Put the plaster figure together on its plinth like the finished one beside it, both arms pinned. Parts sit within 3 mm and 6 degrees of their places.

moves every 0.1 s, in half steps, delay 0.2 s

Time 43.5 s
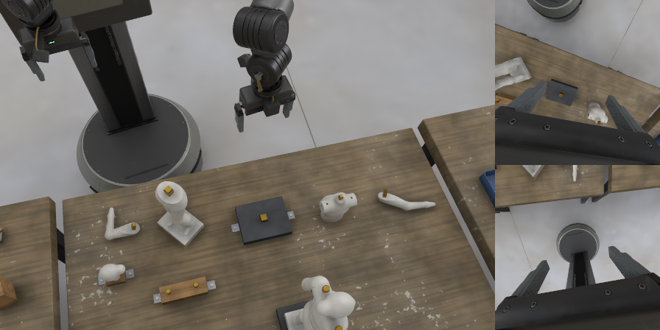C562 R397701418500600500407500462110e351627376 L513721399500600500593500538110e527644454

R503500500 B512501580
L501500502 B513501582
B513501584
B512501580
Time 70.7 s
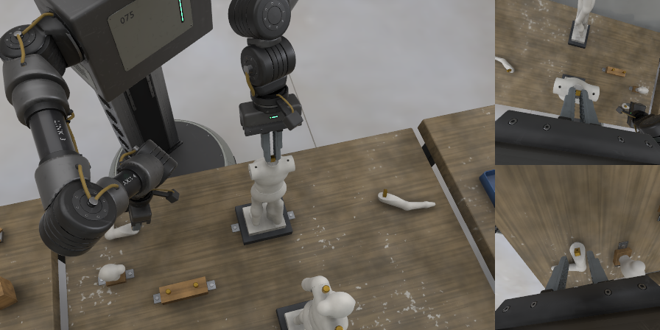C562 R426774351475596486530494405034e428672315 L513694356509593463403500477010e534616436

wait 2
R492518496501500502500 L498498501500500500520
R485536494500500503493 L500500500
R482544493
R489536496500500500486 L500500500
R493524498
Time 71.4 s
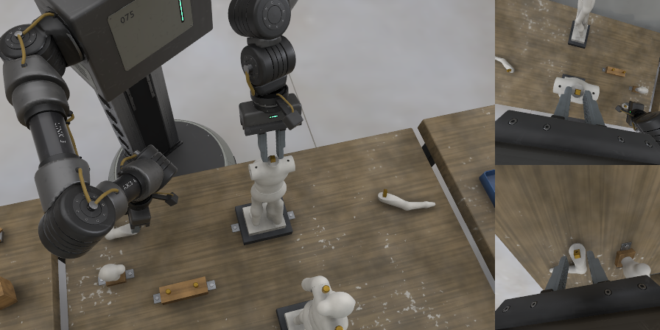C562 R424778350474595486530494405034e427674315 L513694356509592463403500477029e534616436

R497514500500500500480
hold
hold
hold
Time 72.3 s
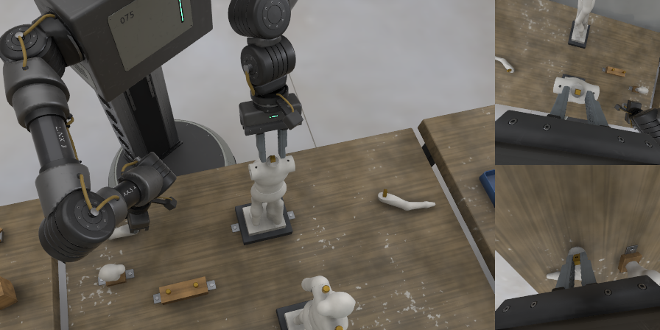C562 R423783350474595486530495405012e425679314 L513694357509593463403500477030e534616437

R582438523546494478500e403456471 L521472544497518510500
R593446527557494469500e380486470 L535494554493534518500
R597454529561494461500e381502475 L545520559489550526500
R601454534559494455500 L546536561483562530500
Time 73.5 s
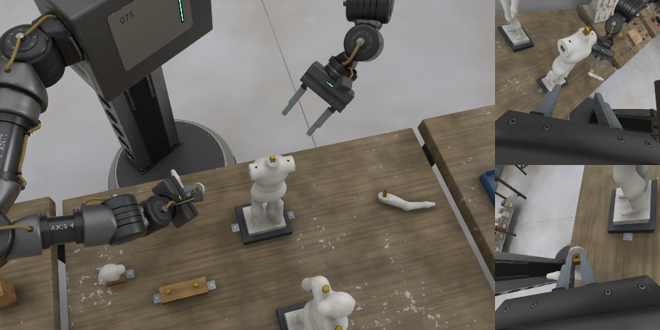C562 R471752366541568561556534424012e386680308 L528703383439567457426472561060e573647479

R590454547519528433500e502598523 L511576534448542534500
R589454548513534435500e517610532 L504576532447538533500
R583454550509540436500e528622544 L492572523456528528500
R578456551505544441500 L479566516468518521500
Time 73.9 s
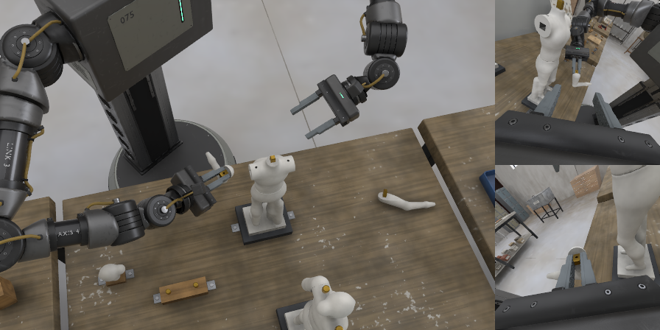C562 R487744373569537563559522422012e384696311 L532715390417540463453482586060e577668482

R573458553503542450500 L470544503481510512500
R568462554502538459500 L466524498
R556468548501526474500 L476508495
R542480539500516487500
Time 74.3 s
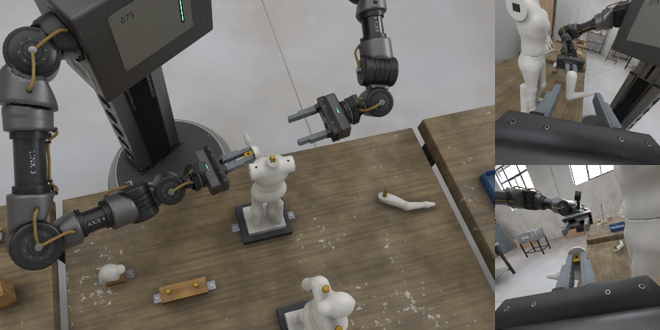C562 R505734383592498540540503409012e392719321 L529729395405515471471500596060e575684478

R522488523
hold
hold
hold
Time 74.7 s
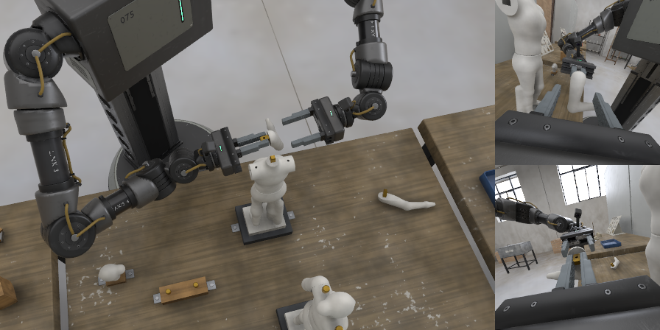C562 R514730391595487528528498404012e401731330 L526730394405515472471501596060e575685477

R500498500
hold
hold
R500498500
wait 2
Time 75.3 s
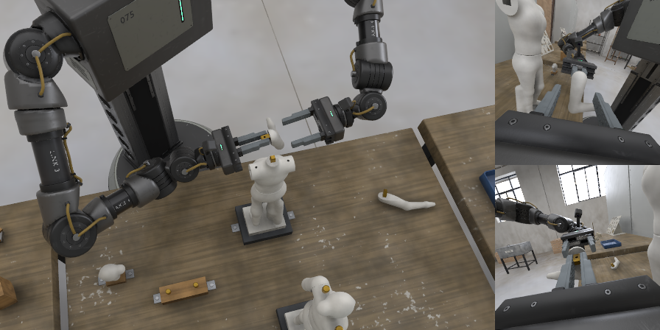C562 R514729391595487528528498404012e401731330 L526730394405515471471501596060e575685477

L475500494500500503500
L453500488498502504493
L445502487
L458504487500500500486
L471504492500500500500
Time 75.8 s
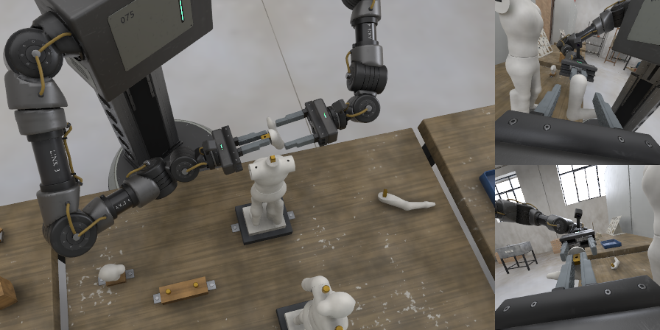C562 R514729391595487528528498404012e401731330 L521730393405513472472502596060e575686477

L484502495
hold
hold
L500500500500500500476
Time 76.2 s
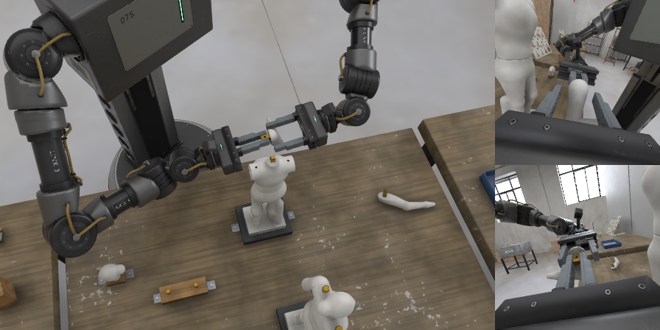C562 R514729391595487528528498404012e401731330 L516731391405513472472502596050e574688475

hold
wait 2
R500500500502500499520
hold
hold
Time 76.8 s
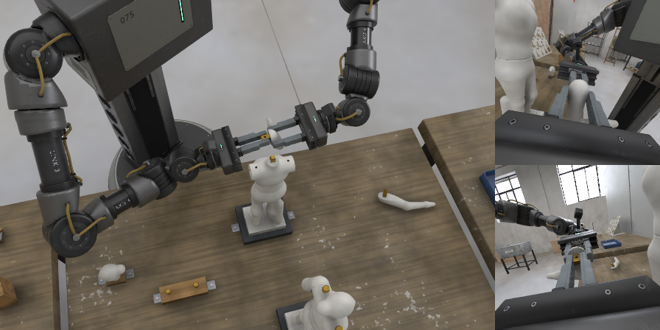C562 R514729391595487528528498404012e401731330 L516731391405513472472502596033e574688475

hold
R497500500
R488502497e492492493
R475504494e482490489
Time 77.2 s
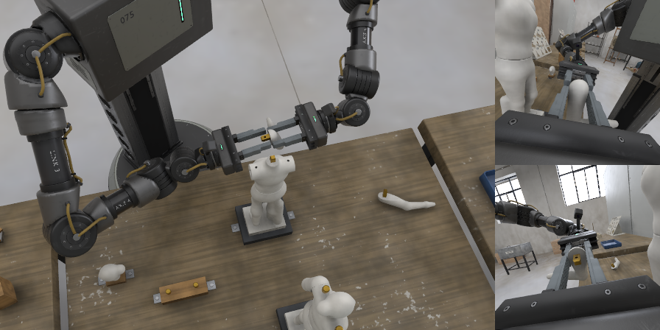C562 R514729391595486528528499404032e401732330 L516731391405513472472502596033e574688475

R464504489e469492488
R460506487e458496491
R463504488
R470504490
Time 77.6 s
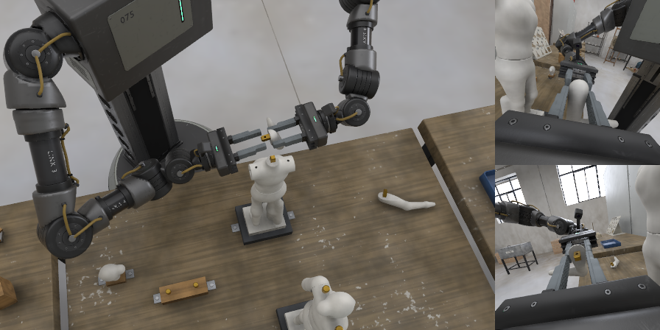C562 R511730390595486528528499404032e398730329 L516731391405513472472502596033e574688475

hold
R493502498
hold
hold
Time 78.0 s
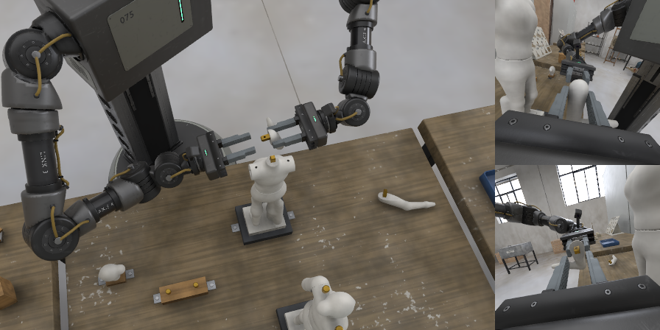C562 R505731388595486528528499404032e392730328 L516731391405513472472502596033e574688475

hold
R491504482498500501505 L506488488
R482512459498500507500 L516476471500500503500
R469522426494500522500 L529456448499502506500
R459532406492498539497 L538444431499504508500
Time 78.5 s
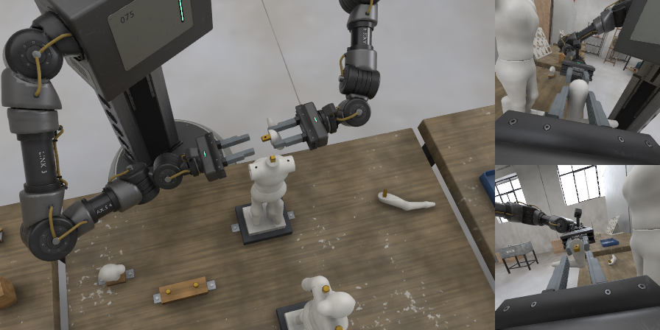C562 R504731387595487528528499404032e391729328 L516731391405513472472502596033e574688474

R454538392487498552500e438372434 L547432420497504510500
R450542387485498559500e445360441 L551428414497504512500
R449544386483500563500 L549428418497504512500
R446546385484502565500 L545434426497504512500
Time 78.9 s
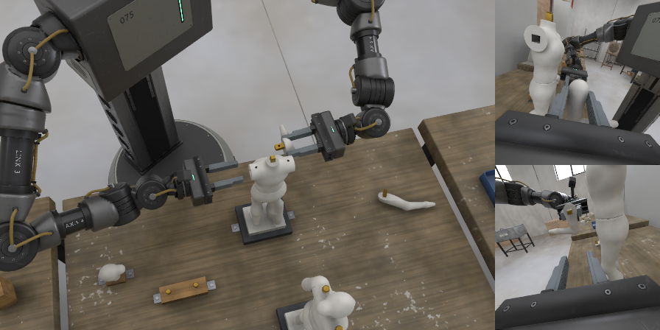C562 R495738368595514529529500404034e379713318 L524719376404507475475501597033e571687464

R445548384482502566500 L535444441
R442548383482500566500 L525458456499502506500
R440550380482500566500e525418484 L507474472
R441552385482502566500e544428485 L494490485
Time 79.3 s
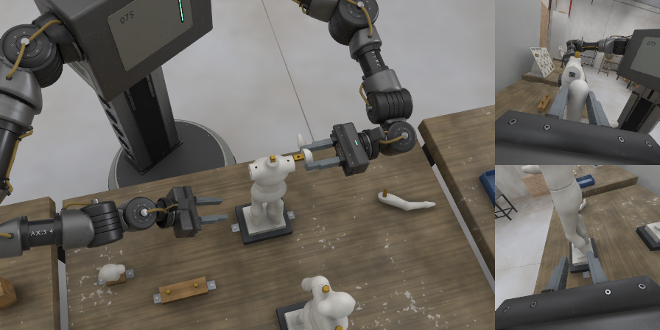C562 R485747346580554524528502404034e372690311 L532707363403500477477501597033e564686448

R442554386482502566500 L491496494
R444556389483502563500
R453558400485502554500
R464562419488502541500 L500500500
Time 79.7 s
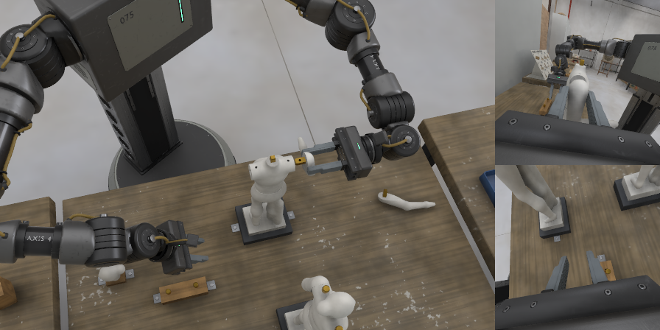C562 R473757323551585516525503403034e378676308 L532705360403499478478501597033e562686444

R482560449492500526500
R496550478
R502532496
hold
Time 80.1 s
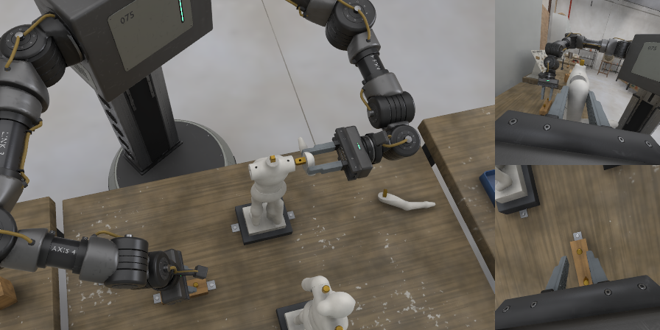C562 R467768309529595510524503403034e390675307 L532705360403499477477501597033e562686444

hold
hold
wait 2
L499500498498500501500
L497500500
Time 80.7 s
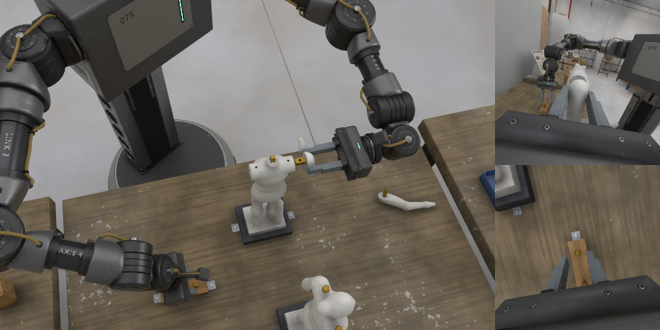C562 R467771309529595510524503403034e392677308 L532705360403499477477501597033e562686444

L494500499
L492500499
L490500497
L488500497
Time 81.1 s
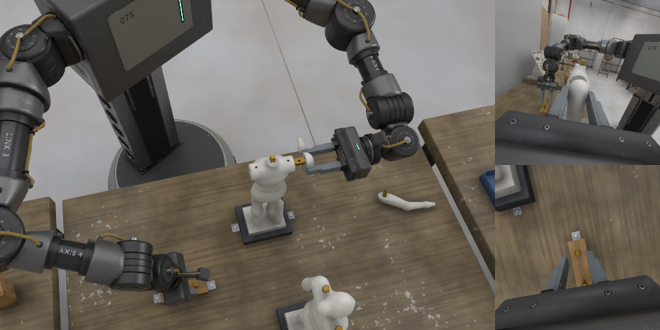C562 R467771309529595510524503403034e392677308 L531705360403499478478501597033e562686444

L488498497
L486498498
L488498497
L488498497
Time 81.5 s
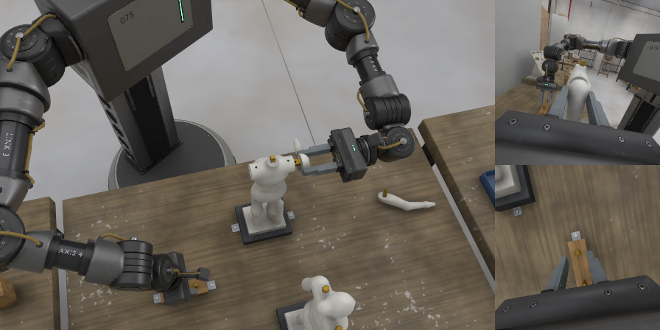C562 R467771309529595510524503403034e392677308 L529705359403499478477501597033e562686444

L488498497
L486498498
L486500498
L489500498
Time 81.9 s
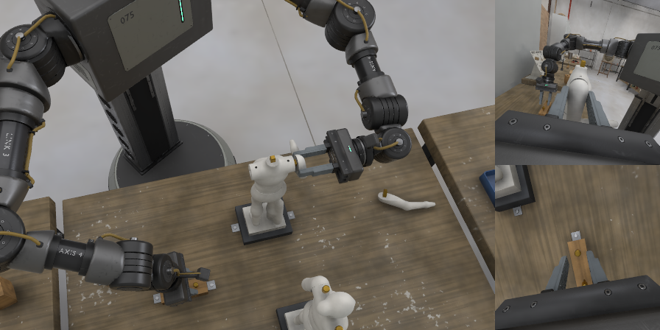C562 R467771309529595510524503403034e392677308 L526705358403499477477501597033e562686444

hold
hold
R504514499500502500500 L497498500500500500520
R508528501500502500493e518510501 L497498500
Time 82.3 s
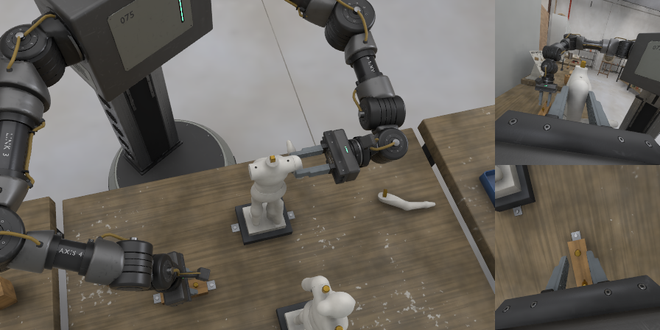C562 R467771309529595510524503403034e392677308 L525705358403499477477501597033e562687444

R510534503
R510528503500500500486
R506518501
R503508500499500498480
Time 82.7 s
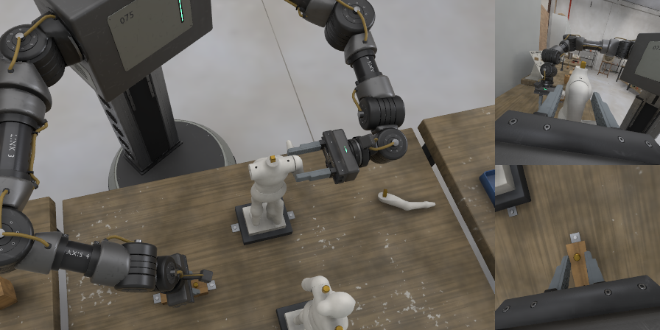C562 R469775309529595509523503403021e395679308 L525705358403499477477501597053e562687444

R500502500
hold
hold
R500498500 L504500502
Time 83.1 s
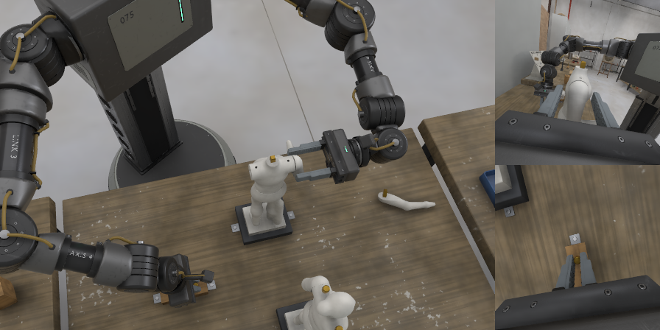C562 R469777309529595509523502403012e395680308 L525705358403499477477501597053e562687444

R500484500 L519500506
R499466498 L541502512502498499500
R499448498 L567518519507496492500
R500438497 L588538527514490485481
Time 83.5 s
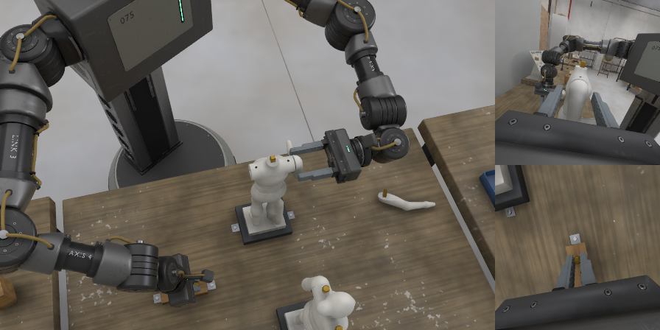C562 R469775309529595509523502403011e395680308 L527705359403499477477501597053e562687444

R512418496498498501500 L596562528526482471500
R525402496498496501500 L594578529534474462500
R541386502498490501500e534432505 L593586530539466456500
R551380512500486503500e545426506 L591590531540462453500
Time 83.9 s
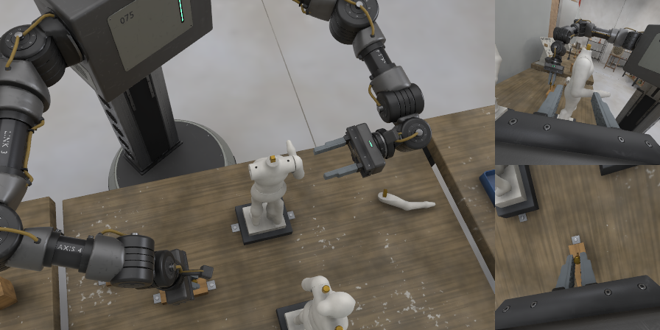C562 R469765308529595509523502403011e393674307 L541712362405510472471495596053e564684446

R560380520500484503500e557424512 L592590533538460454500
R565382526498482501500e560426517 L594592535536460455500
R564388532498482501500 L592590533535458456500
R564388539498482501500 L593586530532454456500
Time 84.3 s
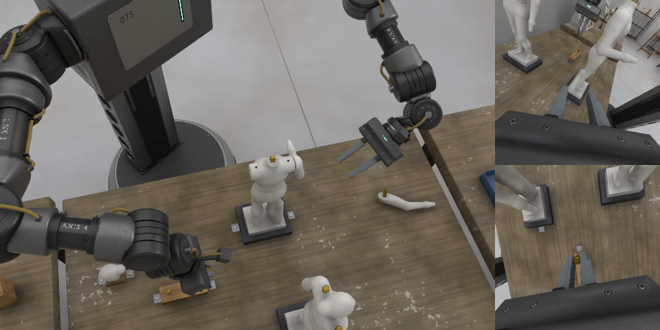C562 R480740311527596511532501405011e400660308 L561731369425550456443484581034e569673454

R564394549498484501500 L594588529530452457500e509486518
R568396557498484501500 L594590529528450457500e506502515
R567400562498484501500 L593590527523450458500e505520514
R566402568498484501500e568422554 L591590524520450457500e501530504
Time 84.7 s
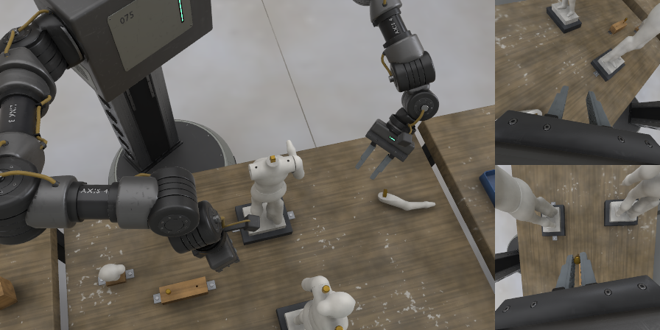C562 R493718318525596512543500410011e412647313 L579748375457576452418490556034e571667459

R564406575498482501500e565418563 L583590520516456465500
R563406580498482501500e567422569 L567582509511464472500
R559414585498484501500e565434573 L544570502507478482500
R560420590498484501500e560434580 L523552490
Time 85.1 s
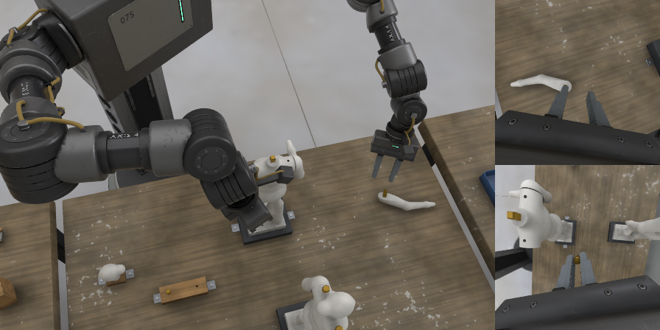C562 R504701330523596514552500414011e426632323 L595764379490588454405505530034e571673460

R556432588498488501500e557444579 L506530488500498497500
R550446583500492500500e550460570
R537470570
R527492552502498499500
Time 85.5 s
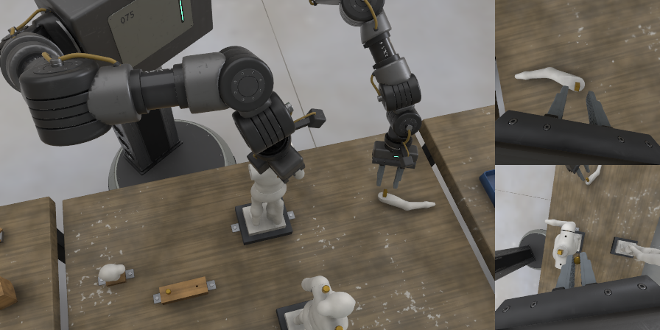C562 R516686347521597515560500420011e438620338 L601775378501590456403512521034e569680455

R514516529
R506528511
R501522502
R500510500
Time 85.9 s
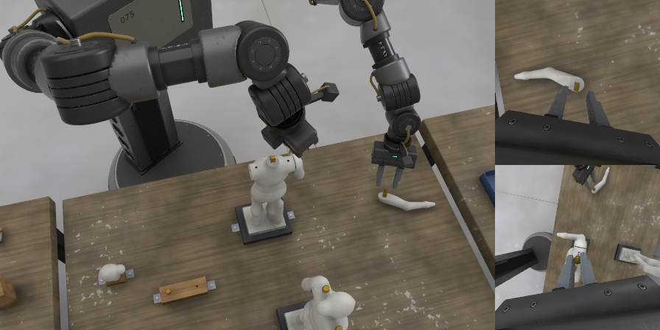C562 R522684358520597516562500421011e444618345 L601775378502590456403512521034e569681455

hold
hold
R500500500497498500500
R499502498496496501500
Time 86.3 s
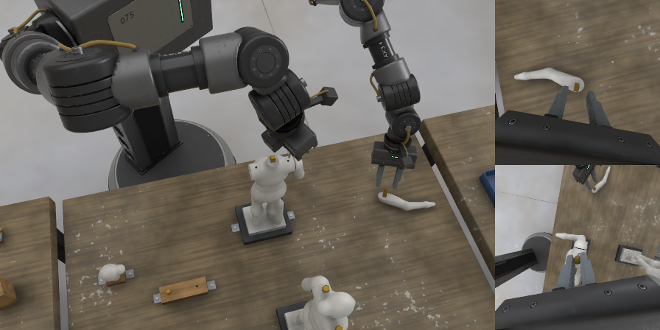C562 R522686358521597516562500421011e444620343 L601775378502590456403512521034e569681455

R500504500496496501500
R498508501497498500500
R498510501
R498512501
